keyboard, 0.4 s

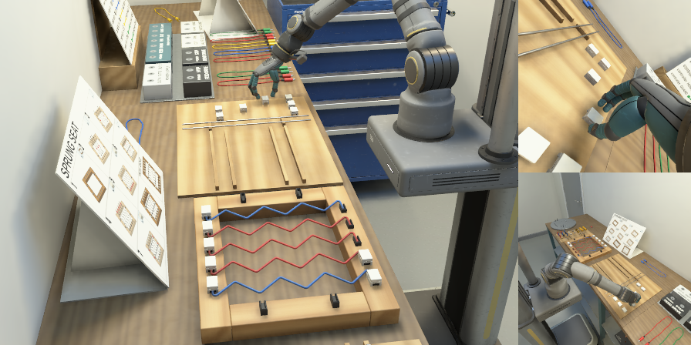R 3 708 1647, 0 100 0, -99 0 -12, 31, tips 12 18 104, 20 61 105, 5 61 105. Base. Camera 743, -1 51 86, 100 2 0

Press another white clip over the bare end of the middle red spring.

> f8 x1
